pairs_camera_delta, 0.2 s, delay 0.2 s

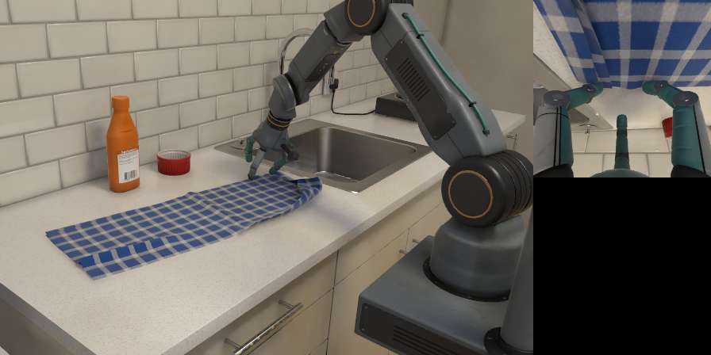R -21 -26 1398, -31 73 61, -94 -16 -30, 64, tips 0 -39 146, 35 21 147, -36 20 147. Camera 1412, 5 -93 -36

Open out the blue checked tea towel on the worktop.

position x=+0 y=+6 z=+1 rotation rx=-0.3 ry=-0.1 rz=+0.1 grip=-26 thumb thumb_x=+0 thumb_y=+12 thumb_z=-2 index index_x=-15 index_y=-10 index_z=-3 middle middle_x=+15 middle_y=-9 middle_z=-4
